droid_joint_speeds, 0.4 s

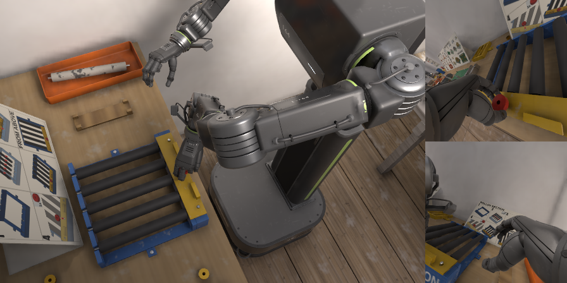R joints -30 49 -10 125 -7 -9 70, 398 -203 981, 43 51 -75, 86 2 51, 50, tips 12 8 105, 20 70 106, 5 71 105, -9 33 56, -18 33 50. L joints 84 -3 -136 96 60 -80 161, 418 29 889, 0 0 -100, -70 -71 -1, 26, tips 13 -21 104, 20 -60 105, 5 -58 104, -8 -36 47, -18 -35 43. Torso joints 865. Base. Camera 601 460 1905, -25 -41 -88, -91 41 7

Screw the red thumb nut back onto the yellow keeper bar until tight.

[0.01, 0.00, -0.01, -0.01, 0.00, 0.00, 0.00, 0.38, 0.000, 0.000, 0.000, 0.000, 0.000, 0.000, 0.000, 0.000, 0.000, 0.000, 0.000, 0.000, 0.000, 0.000, 0.000, -0.07, 0.08, -0.01, 0.03, -0.26, 0.08, -0.17, 0.87, 0.000, 0.000, 0.000, 0.000, 0.000, 0.000, 0.000, 0.000, 0.000, 0.000, 0.000, 0.000, 0.000, 0.000, 0.000, 0.002, 0.000, 0.000, 0.000]
